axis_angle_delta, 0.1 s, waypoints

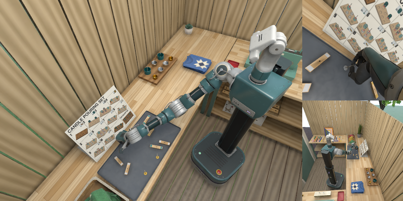R 687 -361 48, 0 1 -100, 35 -94 -1, 0, tips 17 36 107, 19 53 108, 6 43 74, -10 41 66, -21 39 60. Base. Camera 808 206 1187, -33 -51 -79, -79 61 -6

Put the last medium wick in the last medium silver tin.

position: 0.1 0.0 0.4; rotation: -0.11 -0.97 -0.22 0.2; thumb: 0.0 0.0 -0.1; index: 0.0 0.0 0.0; middle: 0.0 0.1 -0.1; ring: 0.0 0.0 -0.2; little: 0.0 0.0 -0.2
base: 0.0 0.0 0.0
